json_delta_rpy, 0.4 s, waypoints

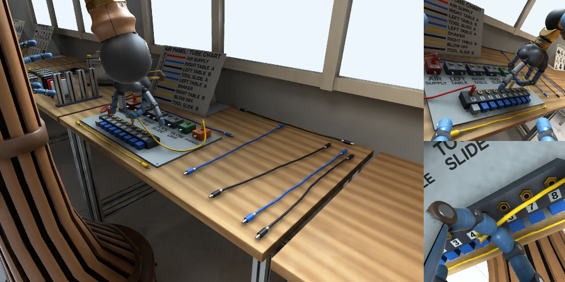R 311 -48 91, 0 0 -100, -96 -27 0, 0, tips 0 -10 166, 121 0 174, 0 9 166, -120 0 175. L 122 297 244, 84 -55 2, -19 -26 95, 195, tips 0 110 179, 110 0 179, 0 -109 179, -109 0 179. Camera -220 -1006 505, 63 64 -44, 72 -70 0

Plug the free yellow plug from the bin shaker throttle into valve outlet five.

{"right": {"position": {"x": -0.8, "y": 0.0, "z": -0.3}, "rotation": {"roll": 0.1, "pitch": 0.0, "yaw": -0.1}, "thumb": {"thumb_x": 0.0, "thumb_y": 7.2, "thumb_z": -5.6}, "index": {"index_x": -0.3, "index_y": 0.0, "index_z": 0.2}, "middle": {"middle_x": 0.5, "middle_y": -9.0, "middle_z": -7.0}, "ring": {"ring_x": -0.1, "ring_y": 0.0, "ring_z": -0.1}}, "left": {"position": {"x": 0.3, "y": -0.5, "z": 0.0}, "rotation": {"roll": 0.0, "pitch": 0.0, "yaw": 0.4}, "thumb": {"thumb_x": 0.0, "thumb_y": 0.5, "thumb_z": 0.1}, "index": {"index_x": -0.3, "index_y": 0.0, "index_z": 0.8}, "middle": {"middle_x": 0.0, "middle_y": -0.4, "middle_z": -0.2}, "ring": {"ring_x": -0.7, "ring_y": 0.0, "ring_z": 0.2}}}
